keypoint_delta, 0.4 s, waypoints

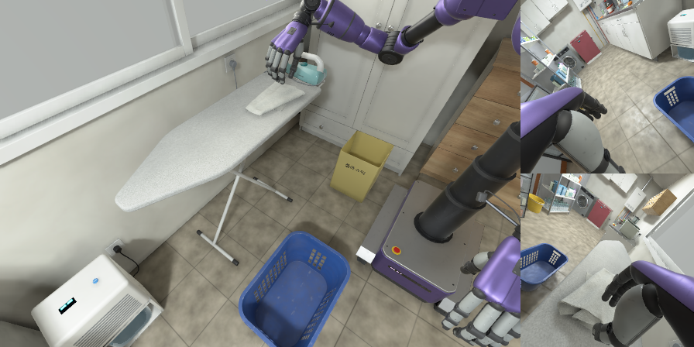R 127 631 1224, -9 99 -7, -65 -11 -76, 60, tips 26 39 218, 37 125 219, 7 125 219, -22 126 213, -48 129 191. L 586 800 215, 0 100 0, 62 0 78, 168, tips 26 18 216, 37 -182 218, 7 -183 219, -22 -184 213, -49 -181 180. Camera 1591, -1 75 66, 100 1 0

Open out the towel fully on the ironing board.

R508548500495500489506497493t500500500l500500500 L500499500i500500500m500500500
